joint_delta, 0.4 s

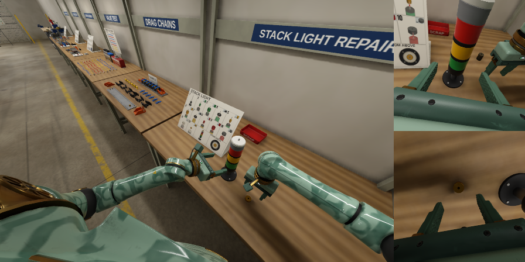R joints 55 23 -79 87 89 -102 -64, 425 -101 77, -1 -1 -100, 38 93 -1, 66. L joints 9 34 -40 117 27 -40 26, 438 80 170, 70 -57 -43, -63 -78 1, 83. Torso joints 506. Base. Camera 100 33 669, 67 29 -68, 40 -92 0

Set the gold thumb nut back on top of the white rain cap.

R495500500498490509494500 B500500500
